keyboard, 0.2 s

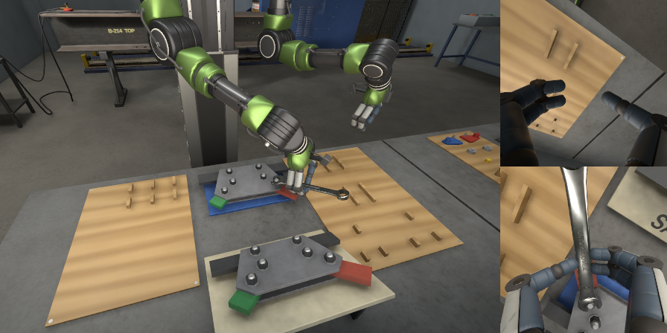R 175 469 480, 27 95 -13, -61 6 -79, 14, tips 0 -15 128, 12 16 129, -12 16 129. L 395 383 696, 0 100 0, 75 0 66, 47, tips 0 33 129, 12 -32 131, -12 -31 130. Base. Camera 537, 2 63 77, 100 -4 0

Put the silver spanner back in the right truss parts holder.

R> a1 s1 e1 x14
